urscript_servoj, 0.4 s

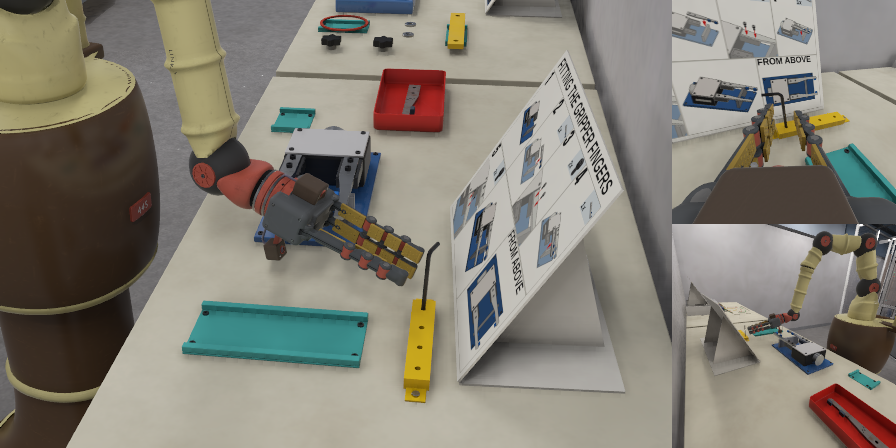R joints 20 20 60 88 -16 -60 -1, 703 -170 69, 95 -9 -31, -7 -99 8, 32. Torso joints 254. Base. Camera 984 -1097 691, -32 80 -50, 93 36 -1
servoj([0.3429, 0.3471, 1.0497, 1.5314, -0.2725, -1.0527, -0.0217])
rq_move(193)
set_torso([0.254])
set_base([0.000, 0.000, 0.0000])

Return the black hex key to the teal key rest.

servoj([0.3255, 0.3645, 1.0461, 1.5057, -0.2351, -1.0378, -0.0902])
rq_move(209)
set_base([0.000, 0.000, 0.0002])
